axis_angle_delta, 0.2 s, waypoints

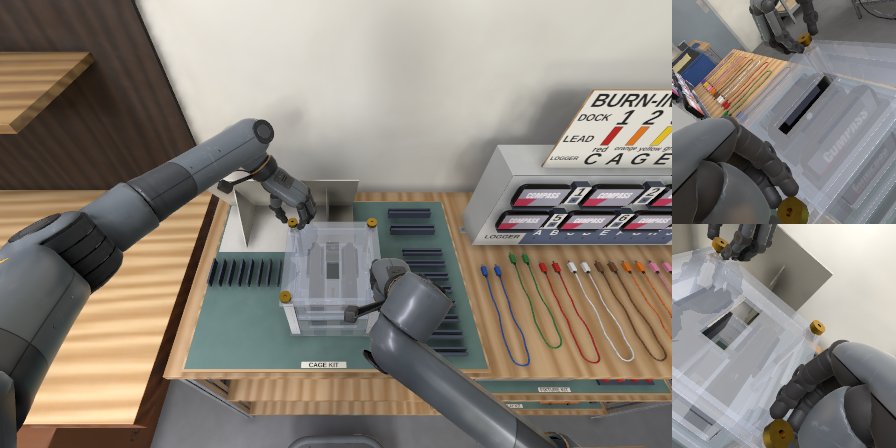R 406 -94 228, 1 0 -100, 100 1 1, 27, tips 17 25 123, 25 67 125, 6 69 125, -14 63 121. L 603 98 230, 0 1 -100, 29 96 1, 26, tips 18 -25 123, 25 -66 125, 6 -67 125, -14 -61 121. Base. Head -1 52. Camera 127 -1 815, 62 -1 -78, -1 -100 0

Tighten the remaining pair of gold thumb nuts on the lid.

right position: 0.0 0.1 0.0; rotation: 0.00 0.00 1.00 25.3; gripper: 2.9; thumb: 0.0 0.0 0.0; index: 0.1 0.3 0.0; middle: 0.0 0.0 0.0; ring: -0.1 0.5 0.0
left position: -0.1 0.0 0.0; rotation: -0.01 -0.01 1.00 25.1; gripper: 2.7; thumb: 0.0 0.0 0.0; index: 0.0 -0.2 0.0; middle: 0.0 -0.2 0.0; ring: 0.0 -0.4 0.0
base: 0.0 0.0 0.0
